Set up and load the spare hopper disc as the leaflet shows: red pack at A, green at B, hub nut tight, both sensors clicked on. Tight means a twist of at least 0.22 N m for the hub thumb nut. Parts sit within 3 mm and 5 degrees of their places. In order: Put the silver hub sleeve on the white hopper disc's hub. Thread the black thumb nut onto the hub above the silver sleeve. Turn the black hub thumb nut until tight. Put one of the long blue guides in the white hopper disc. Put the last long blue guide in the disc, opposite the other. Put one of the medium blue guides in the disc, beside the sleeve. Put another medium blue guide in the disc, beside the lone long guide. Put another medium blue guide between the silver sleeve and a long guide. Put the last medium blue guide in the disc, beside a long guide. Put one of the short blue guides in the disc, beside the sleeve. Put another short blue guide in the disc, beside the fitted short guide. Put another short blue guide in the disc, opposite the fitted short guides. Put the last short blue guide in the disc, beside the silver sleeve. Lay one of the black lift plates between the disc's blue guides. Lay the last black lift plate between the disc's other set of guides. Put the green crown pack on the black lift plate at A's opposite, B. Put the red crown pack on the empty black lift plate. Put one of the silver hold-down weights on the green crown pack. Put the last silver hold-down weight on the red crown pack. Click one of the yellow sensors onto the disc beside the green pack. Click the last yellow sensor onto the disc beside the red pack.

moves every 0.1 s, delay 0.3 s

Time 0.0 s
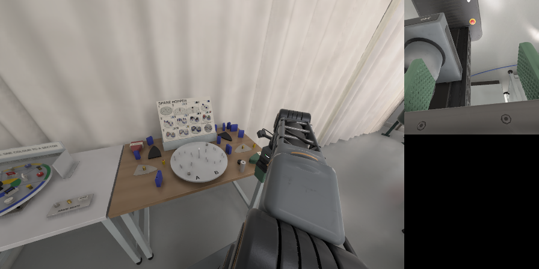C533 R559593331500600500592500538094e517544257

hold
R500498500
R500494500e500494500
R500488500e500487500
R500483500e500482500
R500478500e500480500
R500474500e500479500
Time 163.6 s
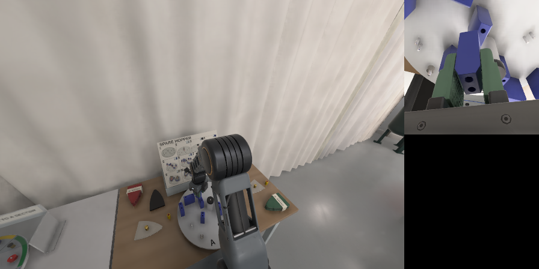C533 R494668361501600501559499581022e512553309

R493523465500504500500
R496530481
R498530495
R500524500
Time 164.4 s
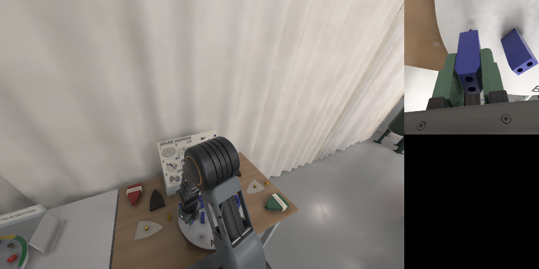C533 R485682336500600500567500575022e503554306

hold
R501500499
R502501499500500501500
R502503499
R501505500
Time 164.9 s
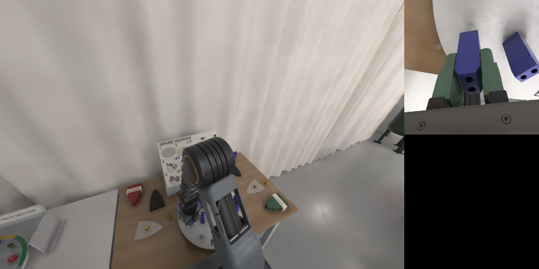C533 R485684336500600500566500575022e502555308

R501505500
R501505500
R501506500
R500506501
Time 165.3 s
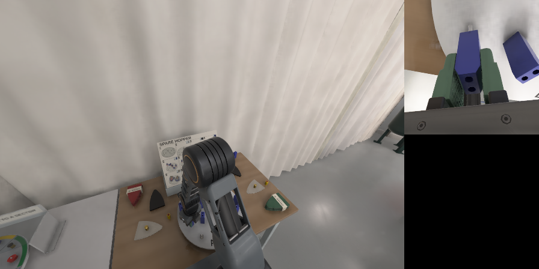C533 R485685335499600500566500575022e502556309

R500506500
R501505500
R500505500
R500505500
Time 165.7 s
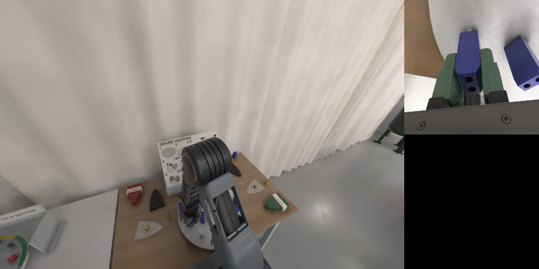C533 R486688336499600500566501575022e501558311

R500505500
R500505500
R500505500
R500505500
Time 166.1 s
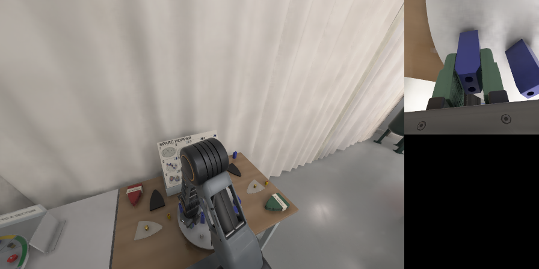C533 R486690335499600500567500575022e500559313

hold
R500500500
hold
hold
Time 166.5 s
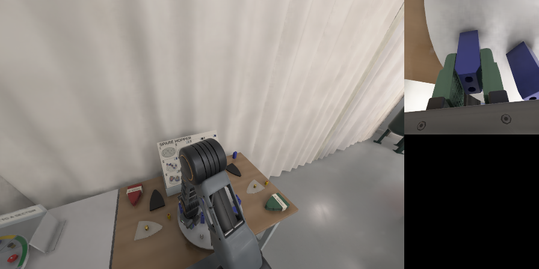C533 R485691336500600500567500575022e499560314

hold
hold
hold
R500500500500500500514
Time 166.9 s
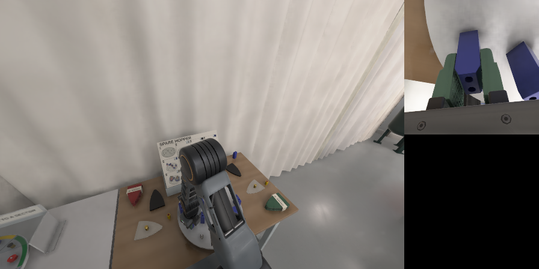C533 R485691335500600500566500575022e499560314

R500500500500500500512
hold
hold
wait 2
R501495500
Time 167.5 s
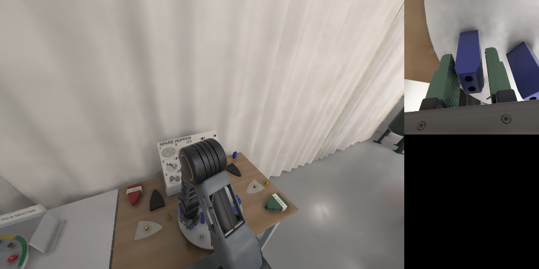C533 R485691335500600500566500575034e499560314

R501485500
R502473501500499500500
R504463503
R508466509499495499505
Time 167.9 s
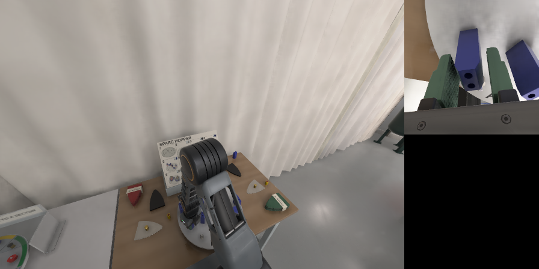C533 R486690335500600500567500575034e500560313

R513479517498488497500
R517490523497484496500
R519495525497483496500
R520497525498482496500
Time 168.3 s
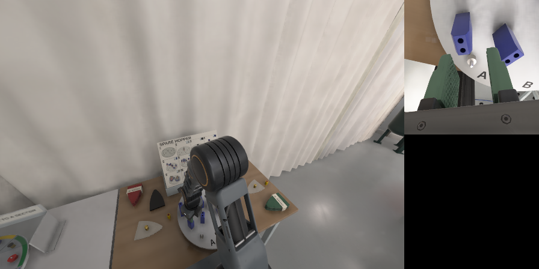C533 R488675339500600500562500579034e507551304

R519498524499482495500
R518498524499483495500
R518499524499483495500
R518499524499483495500
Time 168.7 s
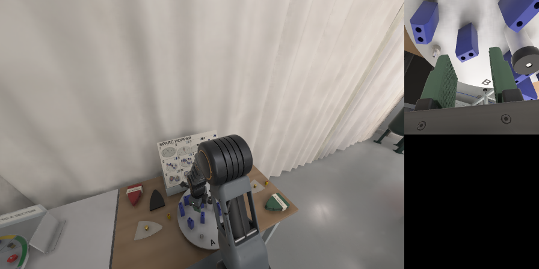C533 R497673349507600497538501592039e511552307

R518499524500483496500
R518499525500483496500
R519500525500483495500
R519500525501483495500
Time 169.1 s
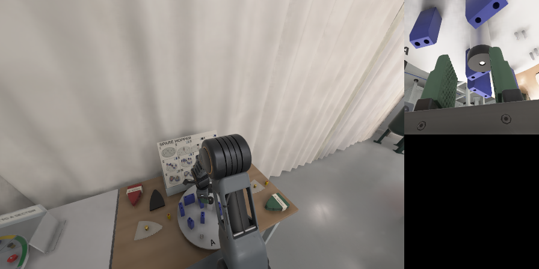C533 R505673360515599498512501599039e512555312

R519500525501482495500
R519499525502482495500
R519499525502483496500
R518499525502483496500
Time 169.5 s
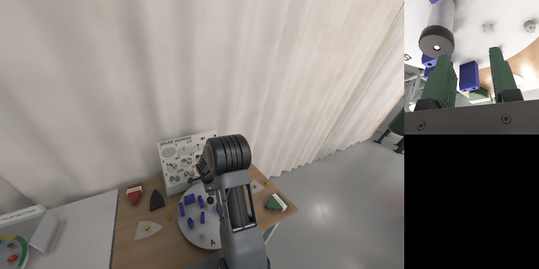C533 R514672371521598503486500599039e515558317

R518500525502483495500
R518500526503483496500
R519500525503483496500
R519499525503483496500
